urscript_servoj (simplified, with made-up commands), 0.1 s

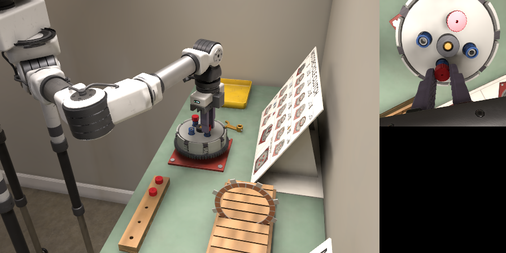R joints 45 94 -85 110 -85 94 -96, 700 83 115, 0 0 -100, 32 95 0, 20. Torso joints 643. Base. Camera 895 -813 685, -23 82 -53, 97 25 -3
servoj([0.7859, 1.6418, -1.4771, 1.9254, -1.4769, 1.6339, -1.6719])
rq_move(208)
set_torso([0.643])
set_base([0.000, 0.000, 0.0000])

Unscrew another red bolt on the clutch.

servoj([0.7786, 1.6286, -1.4677, 1.9256, -1.4791, 1.6509, -2.1788])
rq_move(254)
set_base([0.000, 0.000, -0.0001])
